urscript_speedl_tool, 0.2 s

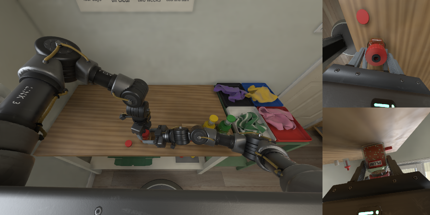R -82 629 287, -88 44 19, -21 0 -98, 58. L -94 581 289, 0 100 0, 37 0 93, 64. Base. Camera 677, 0 79 62, 100 0 0

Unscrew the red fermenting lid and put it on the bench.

speedl(in_tool([0.000, 0.000, 0.000, 0.00, 0.00, 0.00]), a=5) # right
rq_move(151) # right
speedl(in_tool([0.001, 0.001, -0.002, -0.01, 0.01, 1.97]), a=5) # left
rq_move(107) # left
set_base([0.000, 0.000, 0.00])
